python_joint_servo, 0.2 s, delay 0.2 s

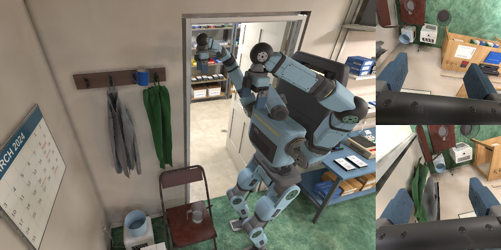R joints 159 33 -121 75 -35 111 -138, 480 -272 1753, 2 11 -99, 4 99 11, 94. L joints 169 23 -140 68 -27 115 -154, 461 286 1798, 0 0 -100, 0 100 0, 94. Torso joints 486. Camera 896 908 2139, -22 -81 -54, -96 26 0
right.servo_j([2.770, 0.572, -2.120, 1.307, -0.614, 1.936, -2.410])
right.gripper.move(0.094)
left.servo_j([2.947, 0.394, -2.448, 1.187, -0.475, 2.009, -2.680])
left.gripper.move(0.094)
torso.move(0.486)

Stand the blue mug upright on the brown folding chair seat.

right.servo_j([2.635, 0.623, -2.022, 1.283, -0.529, 1.591, -2.206])
left.servo_j([2.946, 0.393, -2.447, 1.183, -0.475, 2.011, -2.680])
